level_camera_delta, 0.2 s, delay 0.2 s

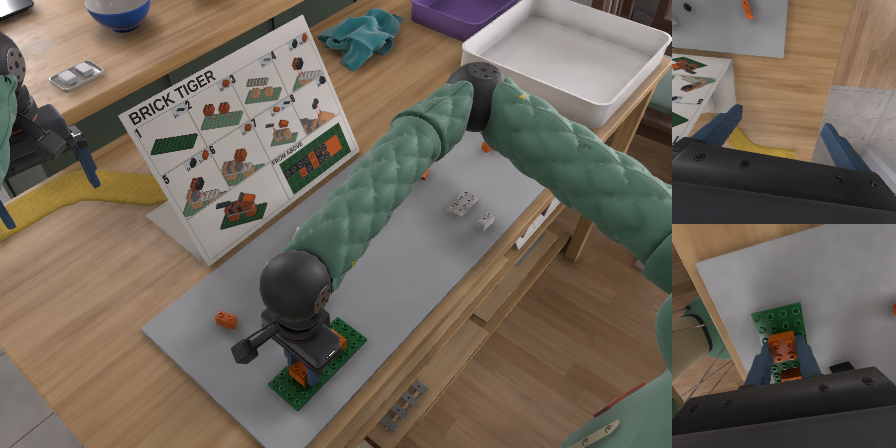R -62 796 433, 0 100 0, -75 0 66, 31. L -402 563 570, 0 100 0, -76 0 -64, 110. Camera 829, -1 74 67, 100 2 0

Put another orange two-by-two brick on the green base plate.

R504502498500500500487 L500500500
